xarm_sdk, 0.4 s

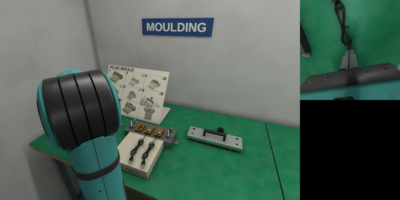R 529 307 814, 0 0 -100, -99 12 0, 2. Base. Camera -141 -118 1382, 87 8 -48, 8 -100 -3
arm.set_servo_cartesian([528.5, 306.7, 814.1, -179.9, -0.1, -97.2])
arm.set_gripper_position(12)
base.move(0.0, 0.0, 0.0)

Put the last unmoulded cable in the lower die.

arm.set_servo_cartesian([528.1, 306.6, 830.3, -179.9, -0.1, -97.2])
arm.set_gripper_position(0)
base.move(0.1, 0.0, 0.0)
